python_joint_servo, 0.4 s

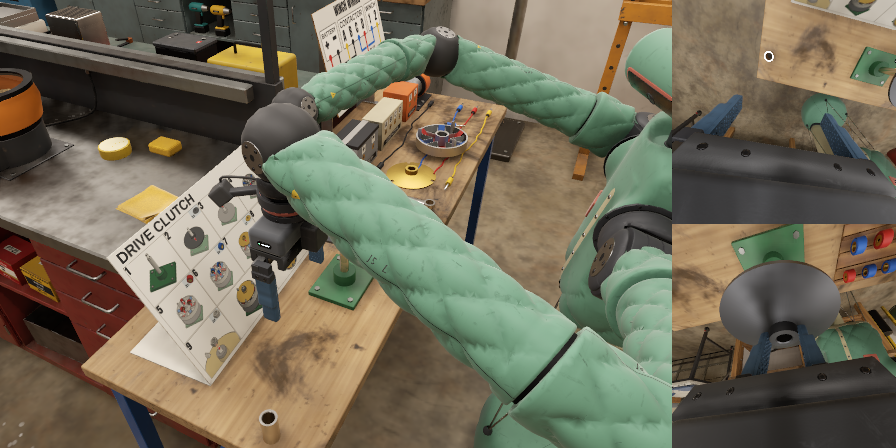R joints 109 -2 -91 78 -43 97 -98, 616 302 212, -47 0 -88, 0 -100 0, 38. L joints 15 111 8 107 117 -105 19, 529 630 328, 0 0 -100, 0 -100 0, 110. Torso joints 507. Base. Camera 253 1045 807, 36 -70 -61, -90 -44 -2
right.servo_j([1.905, -0.030, -1.594, 1.358, -0.759, 1.686, -1.716])
right.gripper.move(0.038)
left.servo_j([0.255, 1.935, 0.141, 1.859, 2.035, -1.833, 0.330])
left.gripper.move(0.110)
torso.move(0.507)
base.move(0.000, 0.000, 0.000)

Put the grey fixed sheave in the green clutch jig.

right.servo_j([1.877, -0.031, -1.606, 1.369, -0.783, 1.666, -1.719])
right.gripper.move(0.000)
